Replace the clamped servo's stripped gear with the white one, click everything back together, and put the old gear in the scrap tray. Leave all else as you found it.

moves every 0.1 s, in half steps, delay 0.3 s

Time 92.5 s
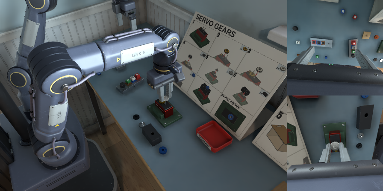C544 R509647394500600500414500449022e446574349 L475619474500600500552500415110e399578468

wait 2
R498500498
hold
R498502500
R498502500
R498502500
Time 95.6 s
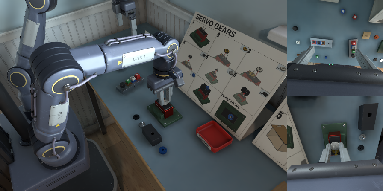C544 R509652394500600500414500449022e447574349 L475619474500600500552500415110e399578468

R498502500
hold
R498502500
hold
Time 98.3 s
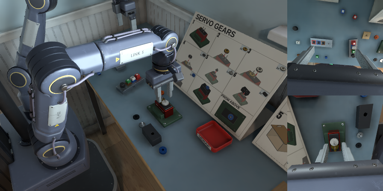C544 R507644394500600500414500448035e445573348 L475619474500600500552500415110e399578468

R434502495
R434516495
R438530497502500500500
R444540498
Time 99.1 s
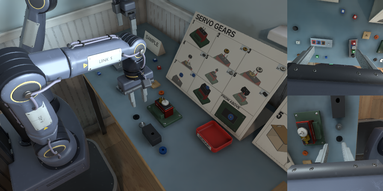C544 R483651392501600500414501449035e429570339 L475619474500600500552500415110e399578468

R496546500
R500538500
R500530500
R498518500
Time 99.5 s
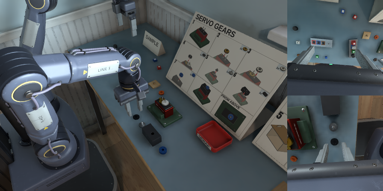C544 R480663392500600500414501449035e432570341 L475619474500600500552500415110e399578469

R498510500
hold
hold
hold
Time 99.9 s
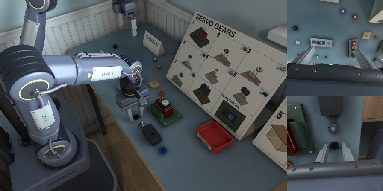C544 R480668392500600500414501449035e434571342 L475619474500600500552500415110e399578469

R500500500500500500496
R500502502
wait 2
R500498500
R500498500500500500496
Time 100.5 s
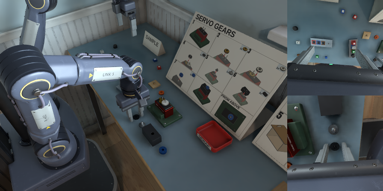C544 R481668393500600500414500449035e435571342 L475619474500600500552500415110e399578469

hold
R498498500500500500496
hold
R498498500500500498496
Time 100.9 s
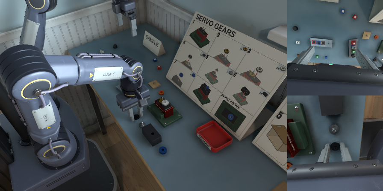C544 R481668393500600500414500449027e435571342 L475619474500600500552500415110e399578469

hold
R498500500500500500496
hold
hold
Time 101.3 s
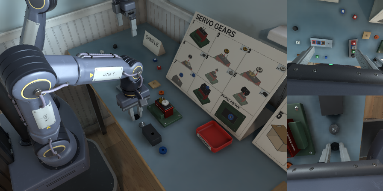C544 R481668393501600500414501449022e435571342 L475619474500600500552500415110e399578469

hold
R498494500
R498488500
R498478500
R498470498
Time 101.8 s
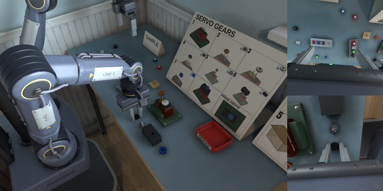C544 R481668393500600500414500449022e435571342 L475619474500600500552500415110e399578469

R498460500
R498454502500502500500
R504448502500504500500
R512444501500504500500
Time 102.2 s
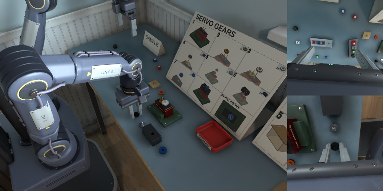C544 R481663392500600500414501449022e432570341 L475619474500600500552500415110e399578469

R524444503500504500500
R536448504500504500500
R546456506500504500500
R552464508500504500500
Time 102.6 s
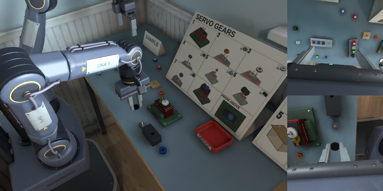C544 R483652393501600500413501451022e430570340 L475619474500600500552500415110e399578469

R554478510500504500500
R557490512500504500500
R553498512500504498500
R546504510
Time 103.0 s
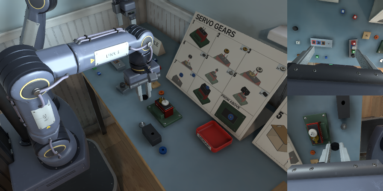C544 R492643394500600501412500453022e435571343 L475619474500600500552500415110e399578469

R530512507
R516518503
R506516502
R500512500
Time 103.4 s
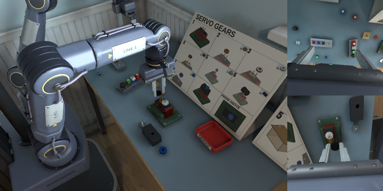C544 R505643397500600500411500455022e445573349 L475619474500600500552500415110e399578468

hold
R498500500
hold
hold
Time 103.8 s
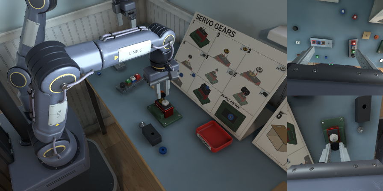C544 R506647397501600500410501455022e446574349 L475619474500600500552500415110e399578468

hold
R498500502
R498502502
R498502502
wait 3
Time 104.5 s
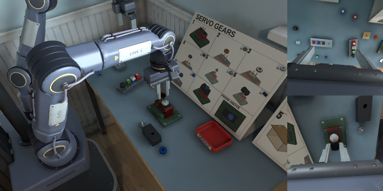C544 R507647398501600501410501455022e446574349 L475619474500600500552500415110e399578468

hold
R500500498
hold
R498502500
hold
R498502500
R498502500
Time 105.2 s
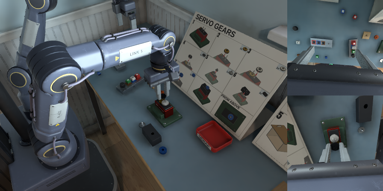C544 R507647398501600500410501455022e446574349 L475619474500600500552500415110e399578468

R498502500
R498502500
R498502500
R498502500
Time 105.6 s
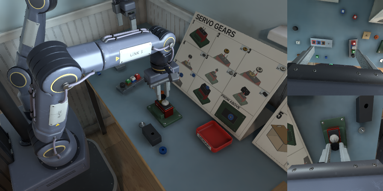C544 R507648398501600500410501455022e446574349 L475619474500600500552500415110e399578468

hold
R498502500
R498502500
R498502500
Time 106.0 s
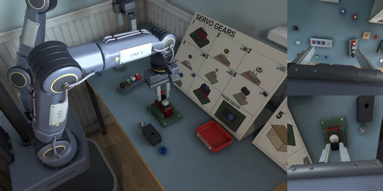C544 R507649398501600500410501455022e446574349 L475619474500600500552500415110e399578468

R498502500
R498502500
R498502500
hold
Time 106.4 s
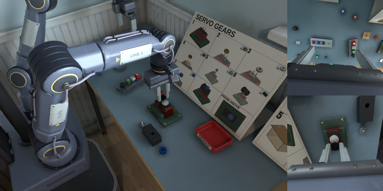C544 R507650398501600501410501455022e447574350 L475619474500600500552500415110e399578468

R498502500
hold
R498502500
hold
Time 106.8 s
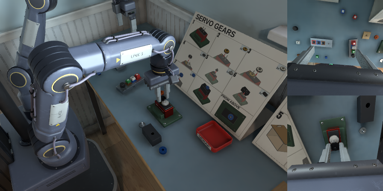C544 R507651398501600501410501455022e447574350 L475619474500600500552500415110e399578468

R498502500
R498502500
R498502500
R498504500
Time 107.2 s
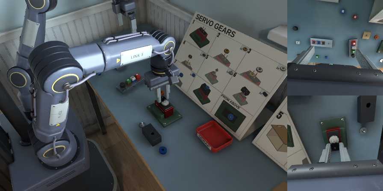C544 R507651398501600500410501455022e447574350 L475619474500600500552500415110e399578468

R498498500
hold
hold
hold
hold
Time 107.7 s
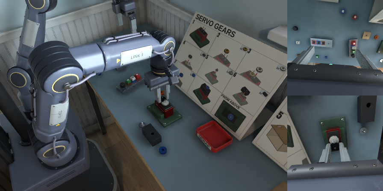C544 R507651398501600500410501455022e447574350 L475619474500600500552500415110e399578469

hold
R498498500500500500514
R498498500500500500512
hold
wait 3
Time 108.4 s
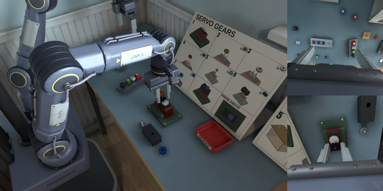C544 R507651398501600500410501455036e447574350 L475619474500600500552500415110e399578468

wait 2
R498494500
R498488500
R498478500
R496470500
R490464494
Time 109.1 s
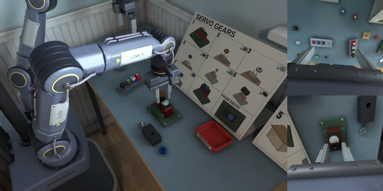C544 R507651398501600500410501455034e447574350 L475619474500600500552500415110e399578468

R479464487
R465476476500498500500
R452490466500496500497
R446504460500496500500
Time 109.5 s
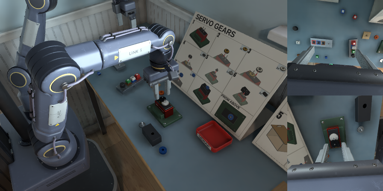C544 R506645397501600500411501455034e445573349 L475619474500600500552500415110e399578468

R448514462498496502500
R450528466498496502500
R457540472500496500496
R467550477500496500500
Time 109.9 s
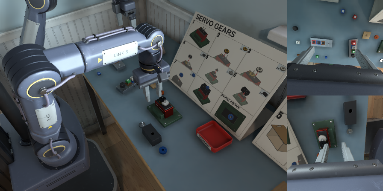C544 R495644389501600501412501453034e433571341 L475619474500600500552500415110e399578469

R477552483500496500495
R488550491500496500500
R494546496
R498540500
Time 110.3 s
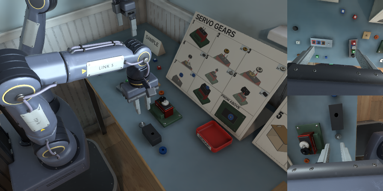C544 R488653384500600500413500450022e428570338 L475619474500600500552500415110e399578469

R498532500
R498520500
R498512500500500500500
hold
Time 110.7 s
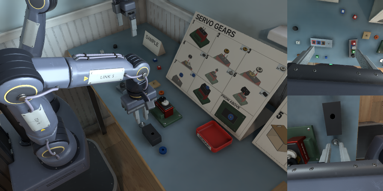C544 R487662383500600500414500449022e430570339 L475619474500600500552500415110e399578469

hold
hold
R498500498500500500495
hold
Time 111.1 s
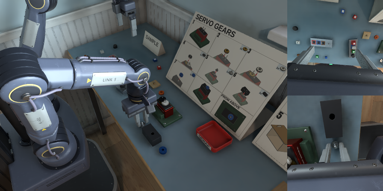C544 R487666383500600500414500449022e432571340 L475619474500600500552500415110e399578469

R498500498
hold
R498500500500500500495
hold
R498498500500500500497
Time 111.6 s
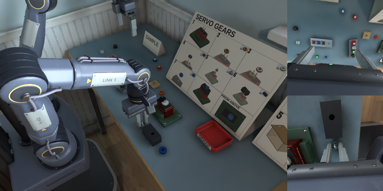C544 R487666382500600500414500449017e432571340 L475619474500600500552500415110e399578469

hold
R498498500500500500497
hold
hold
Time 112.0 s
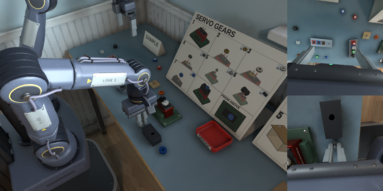C544 R487666382500600500414500449009e432571340 L475619474500600500552500415110e399578469

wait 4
R498494500
R498490500
R498480500
R498470500
R498462500
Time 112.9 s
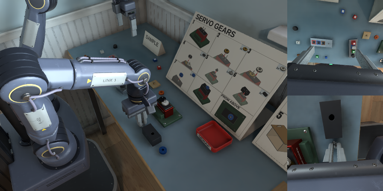C544 R486665382500600500414500449009e431571340 L475619474500600500552500415110e399578469

R498456502
R502450504500498500500
R510444506
R521444511500498500500
